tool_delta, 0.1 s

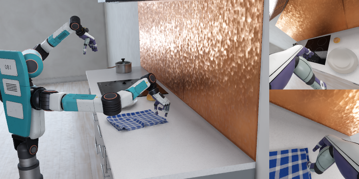R 130 645 1827, -15 99 8, 94 17 -30, 22, tips 15 17 122, 15 72 123, 6 36 86, -9 32 78, -18 32 70. L -310 301 2175, 0 100 0, -56 0 -83, 93, tips 15 10 122, 21 -103 119, 4 -105 123, -13 -106 119, -28 -102 98. Camera 1615, -1 26 97, 100 5 0

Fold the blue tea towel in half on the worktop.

R505502495505501515501t500500500i500501500m499500500r499500500l500500501 L500500500
